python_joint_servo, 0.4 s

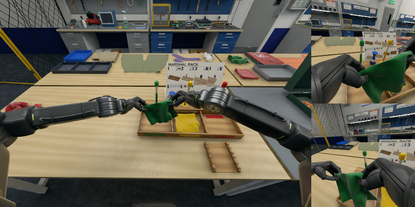R joints 59 55 -63 122 56 -46 83, 506 -68 260, -1 72 -69, 100 2 0, 0, tips 13 35 104, 17 47 106, 3 48 105, -10 42 102, -23 44 92. L joints 80 51 -96 117 40 -33 106, 516 45 213, 0 -70 -71, -100 0 0, 0, tips 14 -36 102, 18 -49 105, 3 -49 104, -11 -45 102, -24 -46 92. Torso joints 764. Base. Head 0 45. Camera 135 0 636, 71 0 -71, 0 -100 0
right.servo_j([1.024, 0.952, -1.093, 2.127, 0.973, -0.810, 1.452])
right.gripper.move(0.000)
right.move_thumb(0.013, 0.035, 0.104)
right.move_index(0.017, 0.047, 0.106)
right.move_middle(0.003, 0.048, 0.105)
right.move_ring(-0.010, 0.042, 0.102)
right.move_little(-0.023, 0.044, 0.092)
left.servo_j([1.397, 0.896, -1.676, 2.049, 0.703, -0.584, 1.844])
left.gripper.move(0.000)
left.move_thumb(0.014, -0.036, 0.102)
left.move_index(0.018, -0.049, 0.105)
left.move_middle(0.003, -0.049, 0.104)
left.move_ring(-0.011, -0.045, 0.102)
left.move_little(-0.024, -0.046, 0.092)
torso.move(0.764)
base.move(0.000, 0.000, 0.000)
head.move(-0.001, 0.786)

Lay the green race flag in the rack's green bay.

right.servo_j([0.911, 0.982, -1.062, 2.141, 0.913, -0.662, 1.526])
right.move_thumb(0.013, 0.044, 0.100)
right.move_index(0.017, 0.040, 0.103)
right.move_middle(0.003, 0.046, 0.104)
left.servo_j([1.593, 0.854, -1.727, 2.117, 0.877, -0.867, 1.713])
left.move_thumb(0.014, -0.041, 0.100)
left.move_index(0.018, -0.044, 0.104)
left.move_middle(0.003, -0.048, 0.104)
